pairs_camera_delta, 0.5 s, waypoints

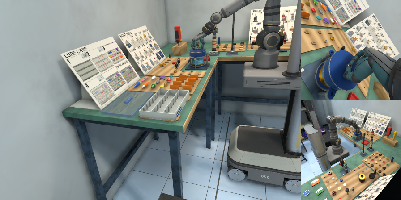R 302 -323 1370, 6 88 47, -99 -2 15, 4, tips 16 26 91, 15 47 91, 5 38 53. Base. Camera 1223, -11 -90 -42

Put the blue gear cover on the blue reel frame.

position x=-1 y=+1 z=+0 rotation rx=-0.2 ry=-2.1 rz=-0.9 grip=-4 thumb thumb_x=+0 thumb_y=+7 thumb_z=-2 index index_x=+2 index_y=-7 index_z=-3 middle middle_x=+0 middle_y=+0 middle_z=+0 | base forward=+0 left=+0 turn_left=+0.0
